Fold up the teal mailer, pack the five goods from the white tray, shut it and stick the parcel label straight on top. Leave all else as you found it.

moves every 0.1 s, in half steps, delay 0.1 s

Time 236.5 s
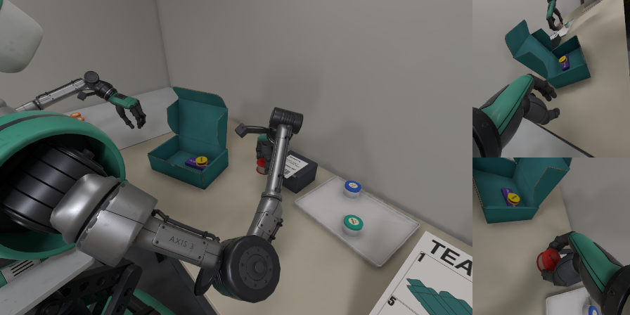C534 R515614406500600500484500599039t515520624i525573625m506574625r490542556l478541551e499597309 L396615476520598496404521518023t515472625i523435626m506434626r490460566l478461560e307587427

R392492534503484501500
R392492534503484501500
R393494536503484501500
R394494538503484501500
R395498539501484502500
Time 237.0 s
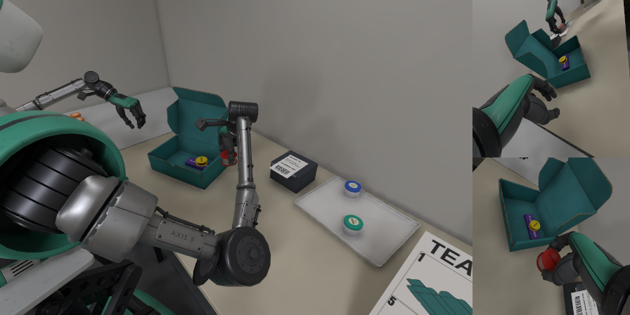C534 R486612415500600501470499595039t515520624i525573625m506574625r490542556l478541551e496601319 L396615476520598496404521518023t515472625i523435626m506434626r490460566l478461560e307587427

R397498543501484502500
R397500547503484501500
R400502551502484499500
R404508555500484500500
R407516558500484500500
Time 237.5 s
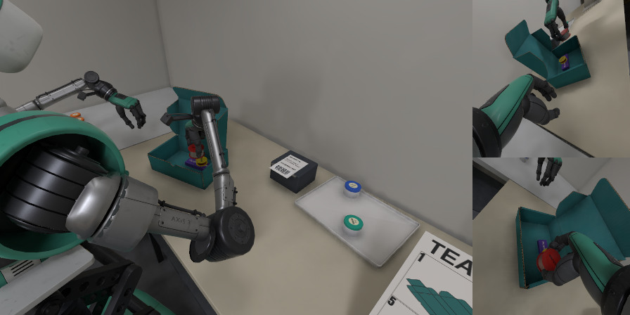C534 R459612428500600502456499590039t515520624i525573625m506574625r490542556l478541551e489604336 L396615476520598496404521518023t515472625i523435626m506434626r490460566l478461560e307587427

R408528557500484500500
R417536552500484500500
R449526532
R483510511
hold
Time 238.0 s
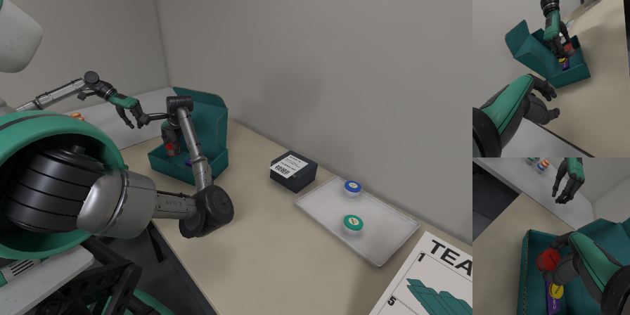C534 R440619440501600501446500584039t515520624i525573625m506574625r490542556l478541551e481605348 L396615477520598496404521518023t515472625i523435626m506434626r490460566l478461560e307587427

hold
hold
R501528502
R502556503
R504572502500498500500
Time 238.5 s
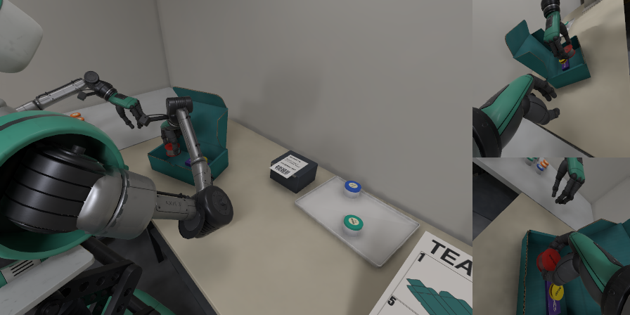C534 R441623440500600501446499584039t515520624i525573625m506574625r490542556l478541551e480607346 L396615476520598496404521518023t515472625i523435626m506434626r490460566l478461560e307587427

R507566503
R504554502
R500540500
R499526498
R500516500
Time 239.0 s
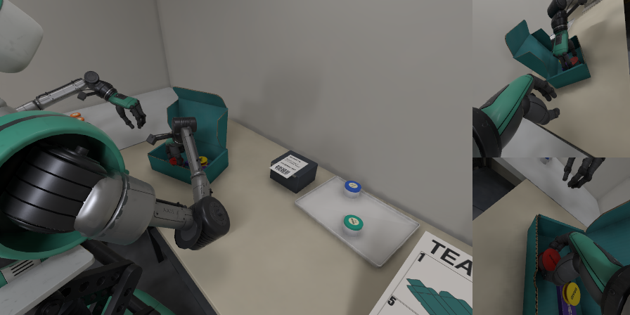C534 R442637440500600501446499584039t515520624i525573625m506574625r490542556l478541551e478610342 L396615476520598496404521518023t515472625i523435626m506434626r490460566l478461560e307587427

R500508500
Rt502516497i498491498m500491498r500501500
Rt501505499i499497499m500497499
Rt500499500i500501500m500501500r500499500
Ri500501500m500502500r500499500
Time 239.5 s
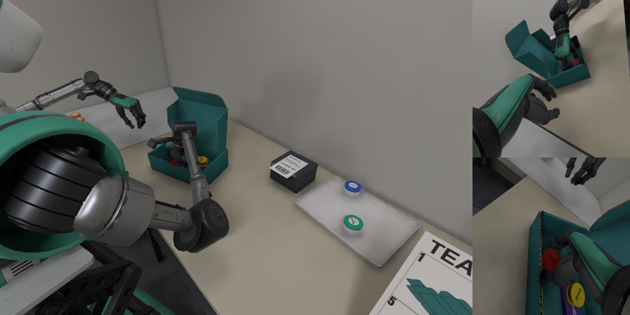C534 R441639440500600501446499584040t515519624i524573625m506574625r490543556l478541551e478611342 L396615476520598496404521518023t515472625i523435626m506434626r490460566l478461560e307587427

Rt500499500i500502500m500502500
Rt500499500i500503500m500502500
R500498500t500495500i500506500m500505500r500500501l500499501
R500494500t500489500i500511500m500510500r500498503
R500484500i500510500m500510500r500499506l501498505
R500460500r500499504l501499504
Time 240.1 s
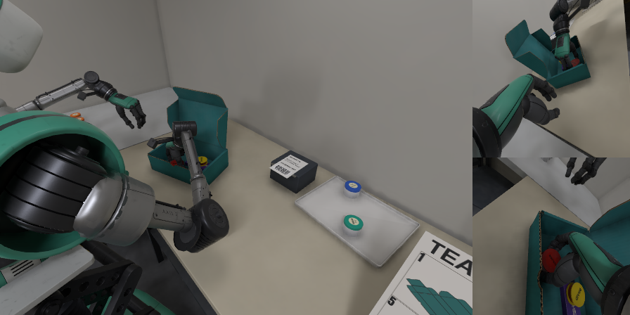C534 R442638440500600501446499584058t515510624i524583625m506583625r490540558l478540552e478610342 L396615476520598496404521518023t515472625i523435626m506434626r490460566l478461560e307587427

R503436498500502500500t500499500i499500500m500501500r500500503
R521436485500516500500t500496500i499504500m500504500r500500502l500500504
R543450471500530500500r500500502
R558462461498536501500r500500502l500500503
R564468458498536501500r500500502
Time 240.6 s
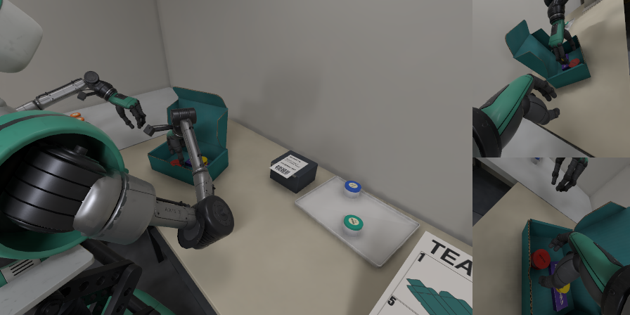C534 R448625436500600502458499591071t515504624i524590625m506590625r490540563l478539558e483608339 L396615476521598496404521518023t515472625i523435626m506434626r490460566l478461560e307587427

R567474456500538500500t500499500r500500502
R570480454500538500500r500500502
R575484454498536501500
R578486452497536499500
R581488452497538499500
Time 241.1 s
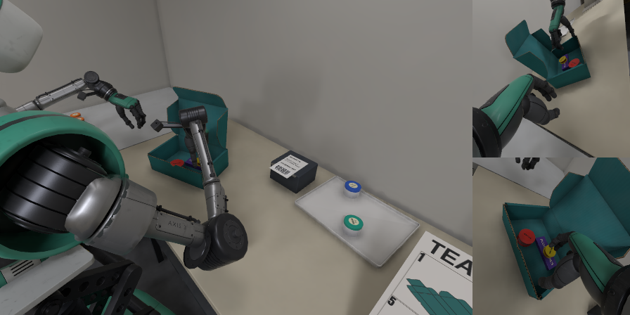C534 R466619425499600501491498600073t515503624i523591625m506591625r490540566l478539559e490607324 L396615476521598496404521518023t515472625i523435626m506434626r490460566l478461560e307587427

R580490455497538499500
R581492457497536499500
R582492458498536497500
R582494458498538497500
R581494459497538499500
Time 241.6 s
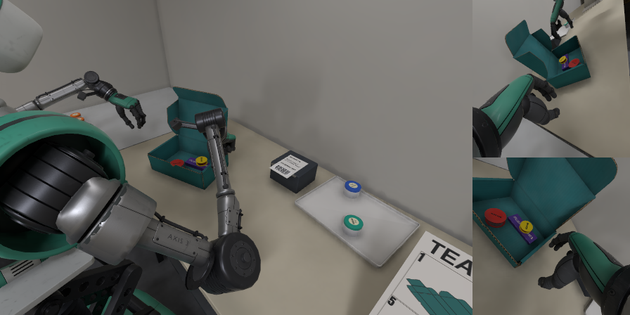C534 R488617413500600500525500597073t515503624i523591625m506591625r490540566l478539559e494604312 L396615476521598496404521518023t515472625i523435626m506434626r490460566l478461560e307587427

R582494461497536499500e504492469
R585494462499536498500
R583496460498538497500
R585498459496538498500
R583498460497538499500
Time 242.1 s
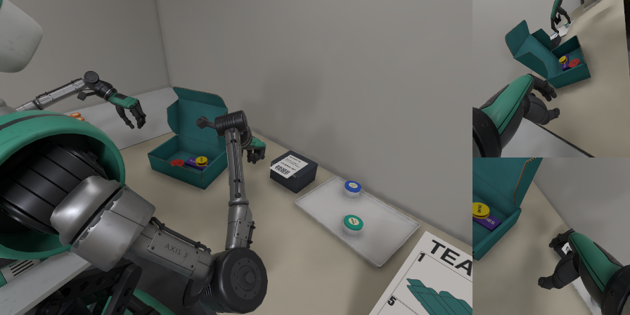C534 R510616402500600499556501583073t515503624i523591625m506591625r490540566l478539559e495601304 L396615476520598496404521518023t515472625i523435626m506434626r490460566l478461560e307587427

R583496460499538498500
R582496458500536496500
R583498456498536497500
R583500456499538498500
R583498456501538497500
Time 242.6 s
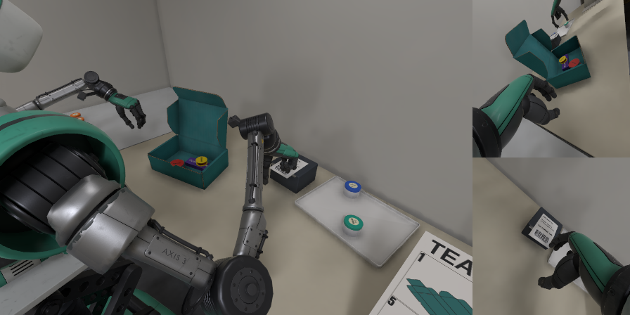C534 R532615391500600498580501560073t515503624i523591625m506591625r490540566l478539559e496599300 L396615476520598496404521518023t515472625i523435626m506434626r490460566l478461560e307587427

R582498454501538497500
R580500455501536497500
R579502453501536497500
R579502453501538497500
R576504453502538499500
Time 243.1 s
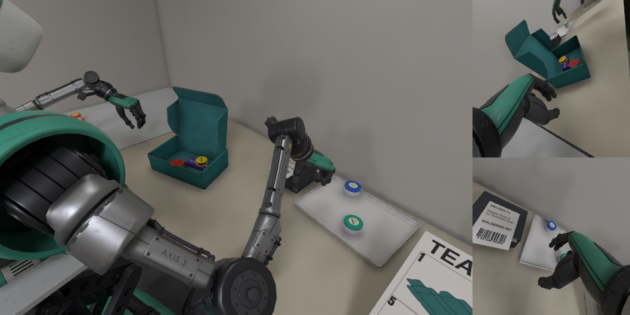C534 R554616379501600499596500530073t515503624i523591625m506591625r490540566l478539559e498597299 L396615476520598496404521518023t515472625i523435626m506434626r490460566l478461560e307587427

R573506455502538499500
R571512456501538497500
R566518459501536497500
R558526461502536499500
R550528467502534499500
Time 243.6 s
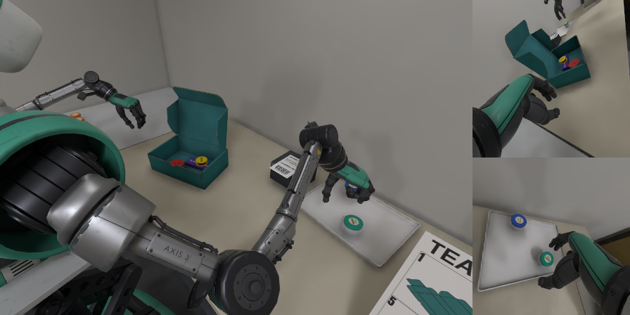C534 R572619368500600500600500496073t515503624i523591625m506591625r490540566l478539559e499596303 L396615476520598496404521518023t515472625i523435626m506434626r490460566l478461560e307587427

R530520479502522499500
hold
R502500499499502498500
hold
hold
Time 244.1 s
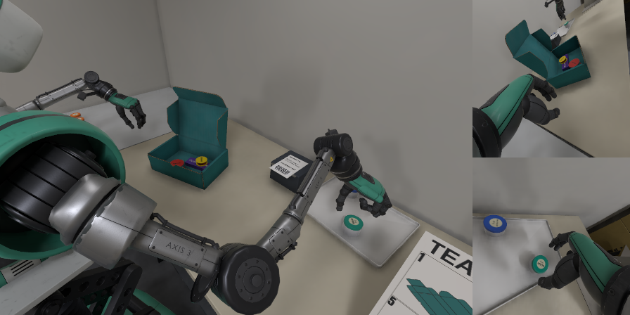C534 R578623364500600501598500482073t515503624i523591625m506591625r490540566l478539559e499596304 L396615476520598496404521518023t515472625i523435626m506434626r490460566l478461560e307587427

hold
hold
R498498501
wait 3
R500530500e497504495
R501558502
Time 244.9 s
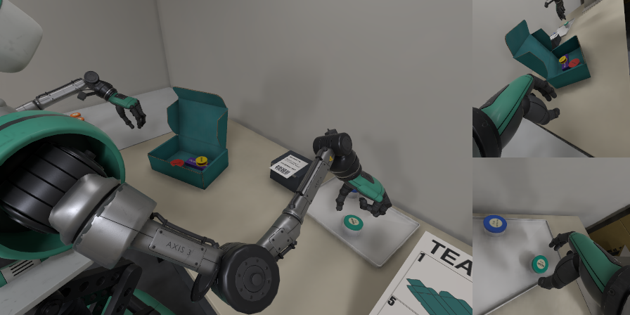C534 R578623364501600501598499483073t515503624i523591625m506591625r490540566l478539559e499596304 L396615476520598496404521518023t515472625i523435626m506434626r490460566l478461560e307587427

R500562500
R500548500t500504500i500497500m500497500
R500532500t500509500i500491500m500491500
R499520498t500513500i500487500m500488500
R499508498t500512500i500488500m500488500
